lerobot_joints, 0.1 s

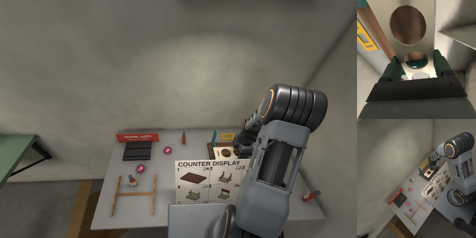R joints 23 37 116 -1 28 67, 429 -161 916, -1 0 -100, -100 -1 1, 71. Torso joints 592. Base. Camera 20 164 1620, 68 -2 -73, -3 -100 0
{"j1.pos": 23.5, "j2.pos": 36.7, "j3.pos": 115.6, "j4.pos": -0.5, "j5.pos": 28.1, "j6.pos": 66.5, "grip.pos": 75, "t1.pos": 592.3, "forward.pos": 0.0, "left.pos": 0.0, "turn_left.pos": 0.0}

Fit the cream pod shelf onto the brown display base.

{"j1.pos": 24.0, "j2.pos": 42.6, "j3.pos": 113.9, "j4.pos": -0.7, "j5.pos": 23.6, "j6.pos": 66.2, "grip.pos": 65, "t1.pos": 592.4, "forward.pos": -0.1, "left.pos": 0.0, "turn_left.pos": 0.0}
